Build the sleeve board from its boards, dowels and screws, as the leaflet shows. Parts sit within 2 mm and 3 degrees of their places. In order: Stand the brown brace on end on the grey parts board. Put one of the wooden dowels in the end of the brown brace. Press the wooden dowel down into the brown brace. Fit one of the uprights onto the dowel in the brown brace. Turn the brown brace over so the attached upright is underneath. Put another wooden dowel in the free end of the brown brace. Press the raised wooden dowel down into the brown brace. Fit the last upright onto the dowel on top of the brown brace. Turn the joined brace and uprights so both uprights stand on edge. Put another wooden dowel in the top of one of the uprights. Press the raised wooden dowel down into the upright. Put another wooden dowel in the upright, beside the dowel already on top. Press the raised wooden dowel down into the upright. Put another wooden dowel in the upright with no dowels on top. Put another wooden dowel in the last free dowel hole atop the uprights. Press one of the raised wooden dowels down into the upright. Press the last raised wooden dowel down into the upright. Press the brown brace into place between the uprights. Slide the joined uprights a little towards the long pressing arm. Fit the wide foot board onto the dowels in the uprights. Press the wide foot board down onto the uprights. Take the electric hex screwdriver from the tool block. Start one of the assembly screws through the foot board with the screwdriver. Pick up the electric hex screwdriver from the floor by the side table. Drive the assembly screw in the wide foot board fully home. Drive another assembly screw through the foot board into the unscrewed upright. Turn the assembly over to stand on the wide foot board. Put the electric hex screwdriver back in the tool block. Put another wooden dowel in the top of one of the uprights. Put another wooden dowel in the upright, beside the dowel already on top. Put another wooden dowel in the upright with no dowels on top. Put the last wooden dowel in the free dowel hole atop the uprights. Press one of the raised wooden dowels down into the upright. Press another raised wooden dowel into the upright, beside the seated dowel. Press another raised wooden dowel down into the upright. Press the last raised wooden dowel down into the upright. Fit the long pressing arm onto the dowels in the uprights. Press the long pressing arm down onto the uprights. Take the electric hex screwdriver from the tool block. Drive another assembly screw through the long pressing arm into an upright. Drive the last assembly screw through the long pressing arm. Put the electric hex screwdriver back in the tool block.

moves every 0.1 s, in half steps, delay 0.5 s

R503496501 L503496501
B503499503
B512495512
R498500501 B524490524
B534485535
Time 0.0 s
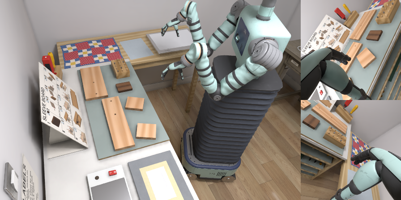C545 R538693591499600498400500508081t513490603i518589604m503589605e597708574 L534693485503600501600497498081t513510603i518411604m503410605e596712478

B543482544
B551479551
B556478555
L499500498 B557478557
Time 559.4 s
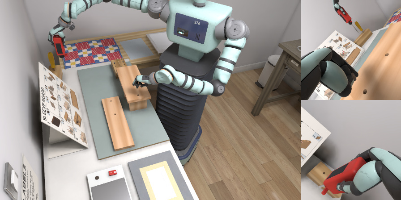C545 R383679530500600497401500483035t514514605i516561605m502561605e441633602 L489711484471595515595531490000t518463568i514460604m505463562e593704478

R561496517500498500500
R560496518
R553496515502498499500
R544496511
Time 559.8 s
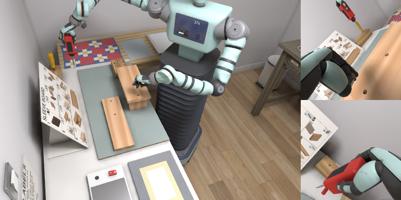C545 R398679535500600497402499481035t514514605i516561605m502561605e445627610 L489711484471595515595531490000t518463568i514460604m505463562e593704478

R530494508
R517494506
hold
R505496501
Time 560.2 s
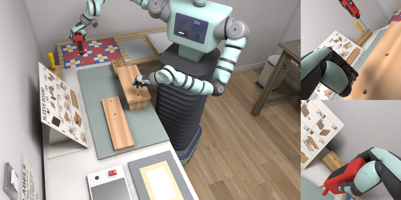C545 R409679538499600497402499480035t511514604i516561605m503561605e449622615 L489711484471595515595531490000t518463568i514460604m505463562e593704478

R504494500500498500500
hold
hold
hold
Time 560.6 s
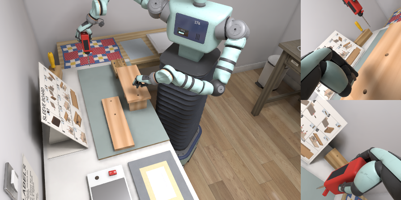C545 R414679540500600498402499479035t510514604i516561605m503561605e450621617 L489711484471595515595531490000t518463568i514460604m505463562e593704478

R504494500 L504496500
R504494495 L506496499 B500500498
R505494493 L505496497500498500500 B500500496
R504496491500498500500 L507498496 B500501495
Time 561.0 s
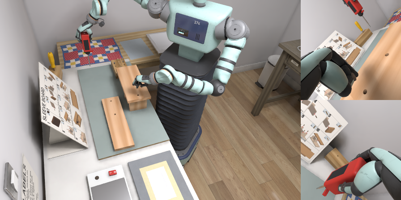C545 R414679540500600498402500478035t510514604i516561605m503562605e450621617 L489711484471595515595531490000t518463568i514460604m505463562e593704478

R504496486500496500500 L509498495500498500500 B500501493
R506494483t508549475 L511496491500496500500 B500501492
R505494481500496500500 L513496490500496500500 B499501491
R504494479500494500500 L513496490500496500500 B499501489
R506492478499496503500 L515496489498494501500 B500501488
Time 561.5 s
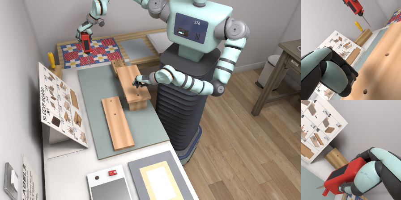C545 R414680540500600498402500479035t510514604i516561605m503562605e450622617 L489711484471595515595530490000t518463568i514460604m505463562e593704478

R505494474499496503500 L514498487498494501500 B500502487
R505494469500494500500 L514498485501494502500 B499502485
R506494466500492500500 L518496483501494502500 B499502484
R506494466500492500500 L519496484500494500500 B500502483
